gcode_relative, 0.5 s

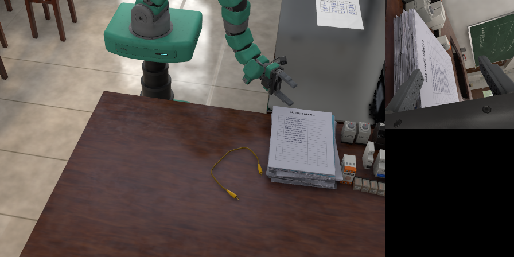R 346 603 105, 67 73 -7, 11 0 99, 82. Camera 1734 509 1248, -70 -13 -70, -20 98 1

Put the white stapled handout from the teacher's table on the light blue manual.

G91 G1 X-10.1 Y-10.7 Z60.3 A-11.5 B7.7 C0.1 S82.2
